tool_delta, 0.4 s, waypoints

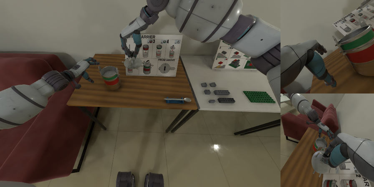R -46 288 481, 0 100 0, -97 0 25, 8, tips 22 42 153, 29 71 154, 6 70 154. L -339 467 536, 19 82 54, -26 57 -78, 119, tips 22 14 151, 29 -128 154, 5 -130 155. Base. Head 3 54. Camera 560, 0 81 59, 100 0 0

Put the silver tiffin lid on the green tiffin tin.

R534658508499500487492t501518494i500489496m500493497 L500500500500500500500t500500500i500498500m500500500 B500500500
